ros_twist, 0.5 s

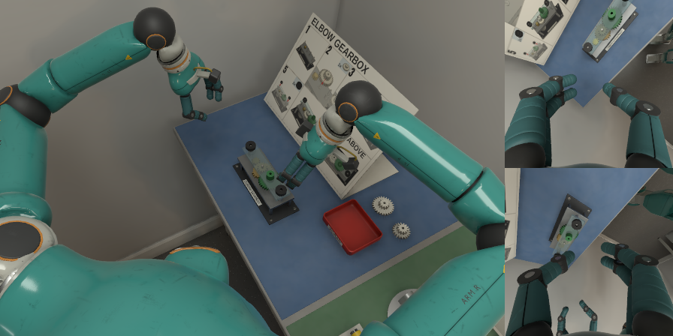R 441 -56 226, -4 39 -92, -100 7 7, 38, tips 0 -30 145, 12 25 146, -12 25 146. L 520 171 257, 25 -22 -94, -96 6 -27, 38, tips 0 30 145, 12 -26 146, -12 -26 146. Base. Camera -32 -160 895, 54 22 -81, 37 -93 -1

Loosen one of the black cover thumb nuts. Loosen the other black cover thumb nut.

right_twist: {linear: {x: 0.028, y: 0.034, z: -0.093}, angular: {x: -0.45, y: 0.37, z: -1.44}}
right_gripper: {position: 0.042}
right_thumb: {thumb_x: 0.000, thumb_y: -0.005, thumb_z: 0.002}
right_index: {index_x: 0.000, index_y: 0.007, index_z: 0.003}
right_middle: {middle_x: 0.000, middle_y: 0.007, middle_z: 0.003}
left_twist: {linear: {x: 0.053, y: -0.102, z: -0.151}, angular: {x: 0.36, y: 0.25, z: -0.49}}
left_gripper: {position: 0.042}
left_thumb: {thumb_x: 0.000, thumb_y: 0.005, thumb_z: 0.002}
left_index: {index_x: 0.000, index_y: -0.007, index_z: 0.001}
left_middle: {middle_x: 0.000, middle_y: -0.007, middle_z: 0.001}
cmd_vel: {linear: {x: 0.000, y: 0.000}, angular: {z: 0.000}}
